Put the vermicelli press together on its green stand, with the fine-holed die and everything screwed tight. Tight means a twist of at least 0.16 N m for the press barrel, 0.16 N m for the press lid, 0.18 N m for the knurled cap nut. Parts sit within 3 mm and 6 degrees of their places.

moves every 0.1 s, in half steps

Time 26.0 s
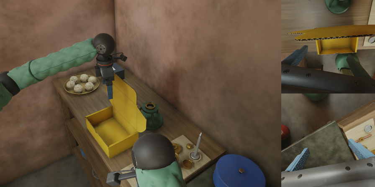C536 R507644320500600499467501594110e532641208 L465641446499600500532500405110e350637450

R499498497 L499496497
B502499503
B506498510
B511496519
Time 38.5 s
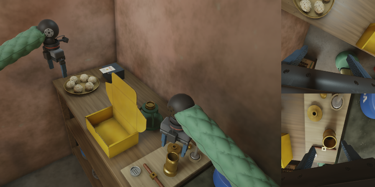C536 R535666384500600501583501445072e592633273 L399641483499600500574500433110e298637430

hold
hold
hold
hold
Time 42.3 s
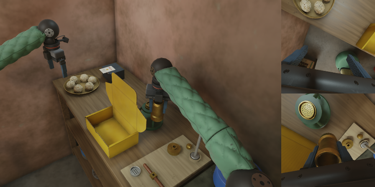C536 R521659438499600499600501490049e567625322 L399641483499600500574500433110e297636430

R473474612503474499500e406478600
R476486595503476499500e413488583 Le514514508
R484504562503484499500e431500561
R491516534503490499500e454514538
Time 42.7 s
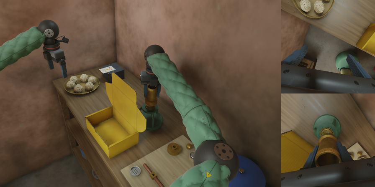C536 R516657459500600499600500507049e551621338 L399642483499600500574500433110e298638430

R497504512e472506523 Le510506506
R500498500
R500492496
hold
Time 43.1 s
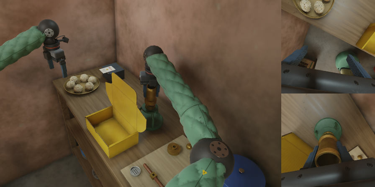C536 R516658461500600501600500510049e550621339 L399641483499600500574500433110e298637430

hold
hold
R501504498
R500512500497500501500
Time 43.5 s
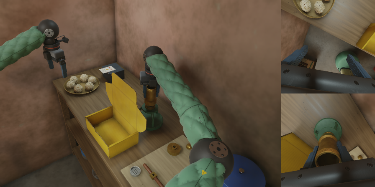C536 R516659461500600500600500509049e550622339 L399641483499600500574500433110e298637430

R500512500
R498510499
R499510497
R500510496
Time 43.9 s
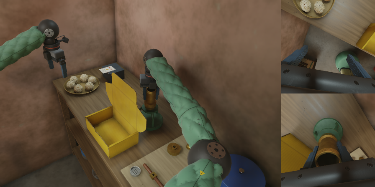C536 R516663462499600499600501509049e549624340 L399641483499600500574500433110e298637430

R500508496
R499504497500502500500
R499500497500522500500
R501498498500548500500
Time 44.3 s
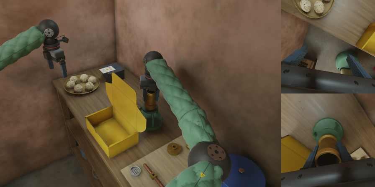C536 R516665462500600499600500502049e549625340 L399641483499600500574500433110e298637430

R501498498500574500500e486504512
R502498497500594500500
R502498497501604498500
R502498497501606498500
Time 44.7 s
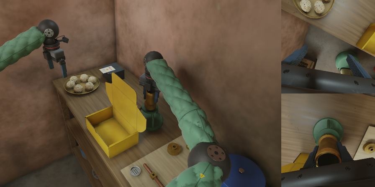C536 R516665461499600500580500440049e549626340 L399641483499600500574500433110e298638430

R500498496501606498500e484510511 Le510506506
R500498496501604498500
R500498496499606497500e482506515
R500498496499604497500
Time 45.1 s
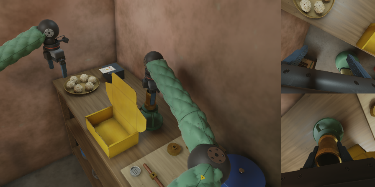C536 R516665461499600500512500401049e549628339 L399641483499600500574500433110e298638430

R500498496498604499500
R501498494498604499500e483508513
R500498493498606499500
R499498495498604499500
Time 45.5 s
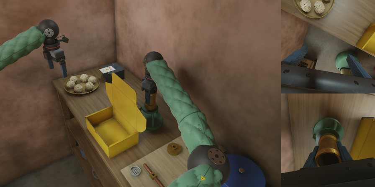C536 R516665461500600501437500422049e549629339 L399641483499600500574500433110e298637430

R499498495498604499500
R499498495498602499500e480512514
R499498495498604499500
R497498493498608499500e480512514
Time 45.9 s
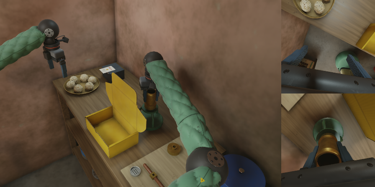C536 R516665461500600500400500491049e549632340 L399641483499600500574500433110e297636430

R496498495498608499500
R498498496498608499500e478510517
R498498496498610499500
R498498496500608500500
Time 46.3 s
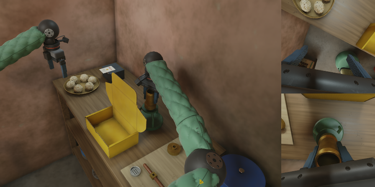C536 R516665461501600500427500568049e548634340 L399641483499600500574500433110e298637430

R498498496500608500500e480514514
R498498496500608500500
R498498496500610500500e478514517
R498498496500608500500
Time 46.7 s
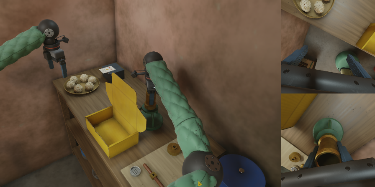C536 R516666462500600500503500600049e547637341 L399641483499600500574500433110e298637430

R498498496500608500500e479514516
R499498497500610500500
R499498497500600500500
R499498497500580500500
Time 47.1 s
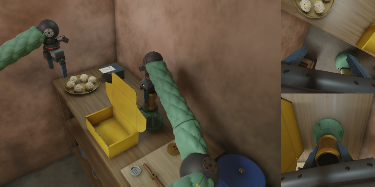C536 R516666462500600499574500567049e545641342 L399641483499600500574500433110e298637430

R499498497500552500500e480508514
R499496497500526500500
hold
hold
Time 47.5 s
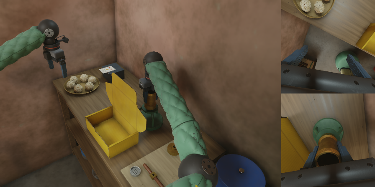C536 R516666462500600500588500547049e545642342 L399641483499600500574500433110e298637430

hold
R500494496
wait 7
R500496496500500500515
R500496496500500500511
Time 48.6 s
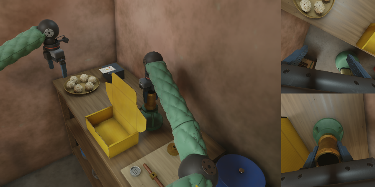C536 R516666462500600499588500547061e545642342 L399641483499600500574500433110e298637430

hold
hold
R499498497500496500500
R498500499500472500500
